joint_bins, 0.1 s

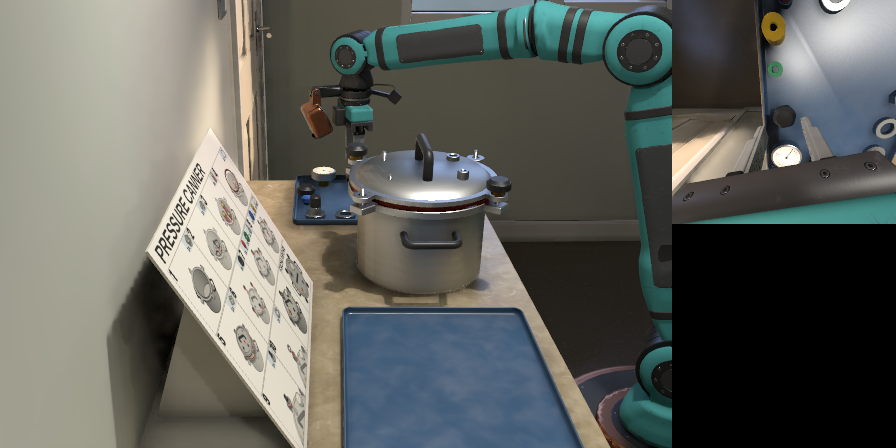R joints 35 10 91 0 78 -44, 638 -398 926, 0 0 -100, -16 99 0, 47. Camera 820 1115 1439, -9 -91 -40, -100 9 0

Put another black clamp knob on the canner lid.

128 128 128 128 128 128 109
